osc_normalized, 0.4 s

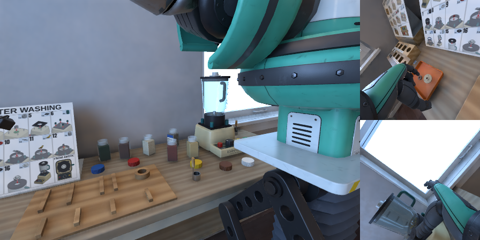R 419 -271 252, 57 82 0, 82 -57 0, 96, tips 15 -33 109, 21 127 110, 4 127 112, -12 127 108, -30 122 87. L 251 706 86, 0 1 -100, -39 -92 -1, 54, tips 16 0 125, 15 -94 125, 6 -43 74, -10 -40 66, -21 -40 59. Base. Camera -214 372 343, 90 -36 -24, -38 -92 -3

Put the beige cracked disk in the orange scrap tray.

[0.000, 0.000, 0.000, 0.000, 0.000, 0.000, -1.00, 0.000, 0.000, 0.000, 0.000, 0.000, 0.000, 0.000, 0.000, 0.000, 0.000, 0.000, 0.000, 0.000, 0.000, 0.000, -0.103, -0.313, 0.219, -0.001, 0.006, -0.152, -0.13, 0.000, 0.000, 0.000, 0.000, 0.000, 0.000, 0.000, 0.000, 0.000, 0.000, 0.000, 0.000, 0.000, 0.000, 0.000, 0.000, 0.000, 0.000]
